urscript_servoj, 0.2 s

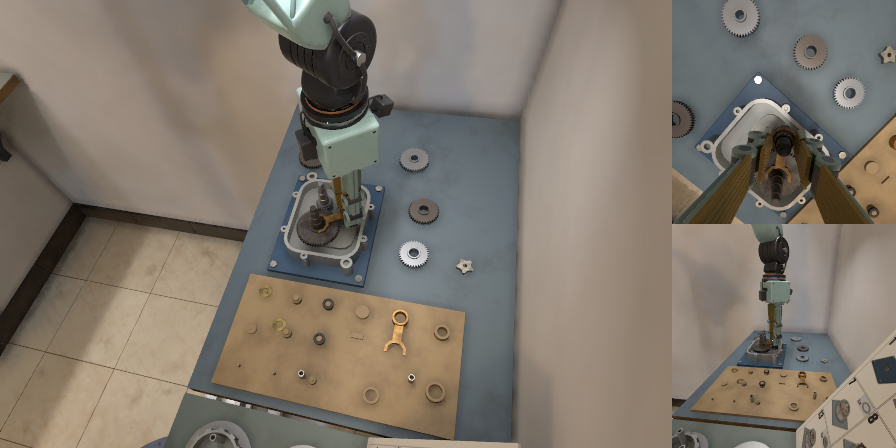R joints 31 42 112 0 26 25, 641 -368 79, 0 0 -100, -83 -55 0, 32. Torso joints 155. Camera 213 -510 733, 50 20 -84, 23 -97 -10
servoj([0.5431, 0.7265, 1.9575, 0.0076, 0.4584, 0.4325])
rq_move(209)
set_torso([0.155])

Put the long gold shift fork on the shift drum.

servoj([0.5421, 0.7276, 1.9582, 0.0027, 0.4562, 0.4378])
rq_move(225)
